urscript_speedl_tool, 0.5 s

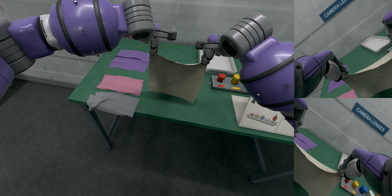R 223 295 432, 5 97 25, 20 -26 95, 0, tips 17 42 124, 25 48 125, 6 46 125, -11 43 56. L 27 279 475, 6 97 25, -21 26 -94, 0, tips 16 -41 125, 24 -47 125, 6 -48 126, -10 -43 56. Base. Head 12 50. Camera 541, 0 77 64, 100 0 0

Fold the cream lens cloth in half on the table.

speedl(in_tool([0.000, 0.000, 0.000, 0.00, 0.00, 0.00]), a=5) # right
rq_move(254) # right
set_thumb([0.000, 0.000, 0.000]) # right
set_index([0.000, 0.000, 0.000]) # right
set_middle([0.000, 0.000, 0.000]) # right
set_ring([0.000, 0.000, 0.000]) # right
speedl(in_tool([0.000, 0.000, 0.000, 0.00, 0.00, 0.00]), a=5) # left
rq_move(254) # left
set_thumb([0.000, 0.000, 0.000]) # left
set_index([0.000, 0.000, 0.000]) # left
set_middle([0.000, 0.000, 0.000]) # left
set_ring([0.000, 0.000, 0.000]) # left
set_base([0.000, 0.000, 0.000])
set_head([0.00, 0.00])
